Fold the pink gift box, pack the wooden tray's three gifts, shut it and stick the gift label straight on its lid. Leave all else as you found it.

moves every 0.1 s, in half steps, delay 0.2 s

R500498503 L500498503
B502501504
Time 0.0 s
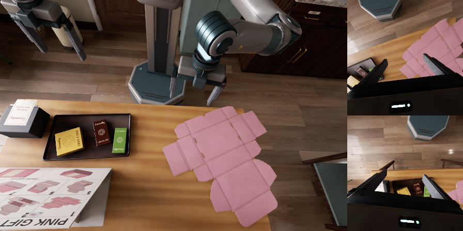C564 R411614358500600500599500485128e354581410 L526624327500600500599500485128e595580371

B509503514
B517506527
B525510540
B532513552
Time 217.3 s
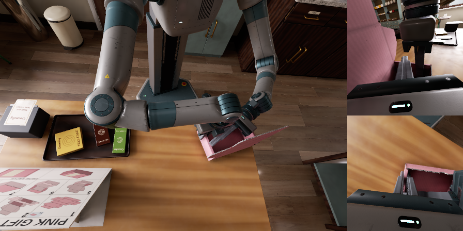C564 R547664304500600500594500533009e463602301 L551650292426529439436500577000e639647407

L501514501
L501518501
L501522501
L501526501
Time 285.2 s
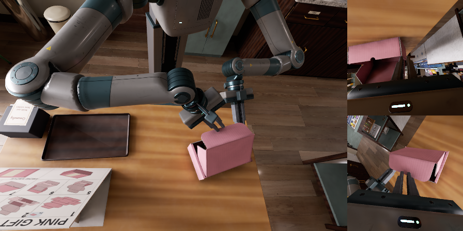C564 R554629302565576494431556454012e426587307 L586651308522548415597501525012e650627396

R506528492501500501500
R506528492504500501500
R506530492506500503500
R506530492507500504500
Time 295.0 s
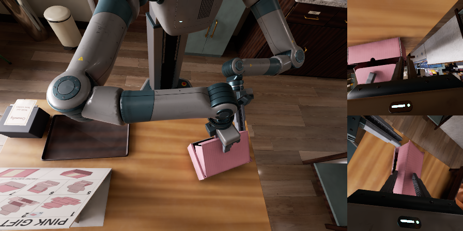C564 R560641291537592489533477408053e450587300 L587651308522548415597501525012e650626396

R497516506493500499500
R497518506494500497500
R497518506494500497500
R499516504
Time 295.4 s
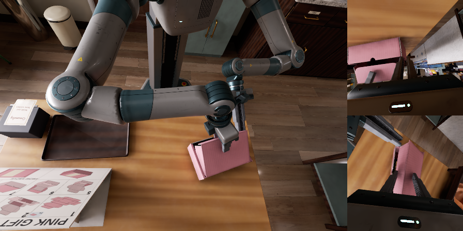C564 R559642292538591486532473409053e449588300 L587651308522548415597501525012e650626396

R499518504497500500500
R499518504
R499518504
R499518504500500500500
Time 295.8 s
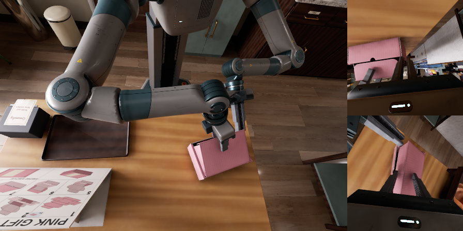C564 R559644293539590483532469410053e448589301 L587651308522548415597501525012e650626396

R497516503
R497516503499500499500
R499512501
hold
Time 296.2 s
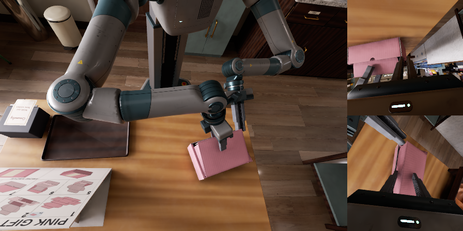C564 R559646294540590482532468411053e447591301 L587651308522548415597501525012e650626396

hold
hold
R500504500501502501500
R500504500506502503500e508492497
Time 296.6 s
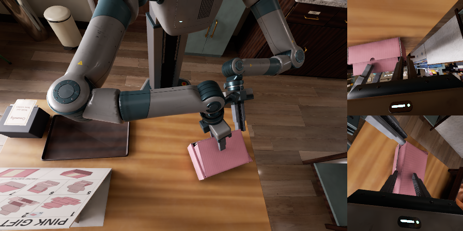C564 R559648294540590482532467411053e447592301 L587651308522548415597501525012e650626396

R499504501511500506500
R497506503516500507500
R497508506516500507500
R497508506518502507500
R497508506518500507500
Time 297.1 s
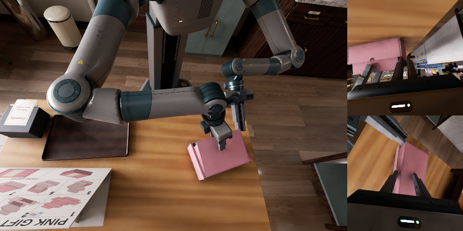C564 R558648294538591486532472410053e448590301 L587651308522548415597501525012e650626396

R497506506518500507500
R500498500497500500500 L499498501500500500500
R500496500
hold
